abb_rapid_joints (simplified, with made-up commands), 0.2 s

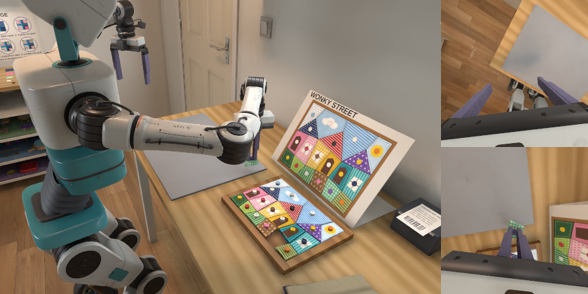R joints 78 38 -74 83 -100 97 -22, 534 -232 858, 0 0 -100, 90 -44 0, 13. L joints 116 66 -84 122 -64 109 -89, 332 280 1045, 0 0 -100, 50 -87 0, 128. Torso joints 306. Base. Camera -94 -908 1451, 50 69 -52, 81 -59 0
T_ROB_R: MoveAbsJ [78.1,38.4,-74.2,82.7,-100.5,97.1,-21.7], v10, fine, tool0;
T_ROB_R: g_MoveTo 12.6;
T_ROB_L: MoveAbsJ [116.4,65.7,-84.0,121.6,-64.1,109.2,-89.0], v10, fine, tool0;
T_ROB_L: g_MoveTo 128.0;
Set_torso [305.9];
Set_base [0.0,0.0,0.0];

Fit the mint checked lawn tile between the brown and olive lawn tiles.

T_ROB_R: MoveAbsJ [77.1,42.1,-73.3,85.5,-100.1,97.2,-13.2], v150, fine, tool0;
T_ROB_R: g_MoveTo 0.0;
